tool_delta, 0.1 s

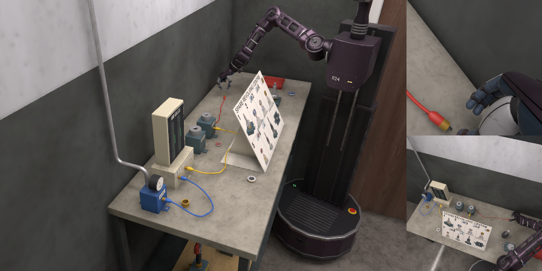R 126 817 1766, 5 100 0, -99 5 14, 26, tips 13 20 105, 20 58 105, 5 59 106, -8 34 55, -18 33 50. Base. Camera 878, 0 54 84, 100 -1 0

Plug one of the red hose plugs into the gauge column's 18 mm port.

R503500505500500500499t500500500m500501500r500500500l500500500 B500500500
